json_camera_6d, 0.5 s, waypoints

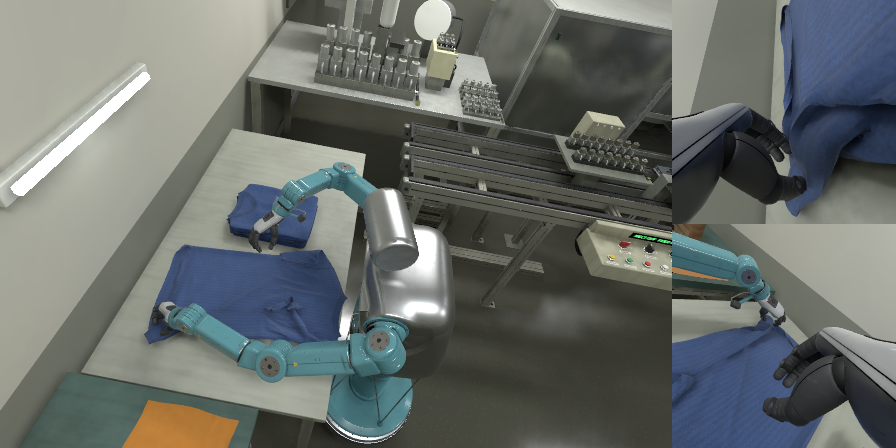R -250 82 1305, -10 85 52, -91 13 -40, 25, tips 15 27 124, 21 66 125, 4 67 125. L -579 339 1225, -58 69 43, 53 72 -45, 31, tips 15 -24 124, 21 -70 126, 4 -70 125. Base. Camera 1219, 13 -67 -73
{"right": {"position": [-0.250, 0.082, 1.305], "rotation": [0.405, 0.509, -0.759, -0.909, 0.133, -0.396], "gripper": 0.025, "thumb": [0.015, 0.027, 0.124], "index": [0.021, 0.066, 0.125], "middle": [0.004, 0.067, 0.125]}, "left": {"position": [-0.579, 0.339, 1.225], "rotation": [0.620, 0.030, 0.784, 0.532, 0.719, -0.447], "gripper": 0.031, "thumb": [0.015, -0.024, 0.124], "index": [0.021, -0.070, 0.126], "middle": [0.004, -0.070, 0.125]}, "base": [0.000, 0.000, 0.000]}

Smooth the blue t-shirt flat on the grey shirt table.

{"right": {"position": [-0.250, 0.082, 1.305], "rotation": [0.405, 0.509, -0.759, -0.909, 0.133, -0.396], "gripper": 0.024, "thumb": [0.015, 0.027, 0.124], "index": [0.021, 0.066, 0.125], "middle": [0.004, 0.067, 0.125]}, "left": {"position": [-0.579, 0.338, 1.224], "rotation": [0.619, 0.030, 0.785, 0.532, 0.719, -0.447], "gripper": 0.015, "thumb": [0.015, -0.032, 0.124], "index": [0.021, -0.059, 0.126], "middle": [0.004, -0.063, 0.125]}, "base": [0.000, 0.000, 0.000]}
